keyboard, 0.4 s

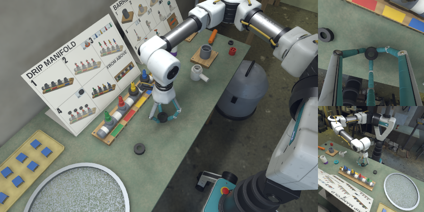R 20 793 498, 0 100 1, 69 0 73, 38, tips 0 -24 199, 23 13 199, -21 13 199. Base. Camera 827, 1 82 57, 100 -1 0

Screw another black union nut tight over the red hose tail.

> a59 r58 w13 q46 x15
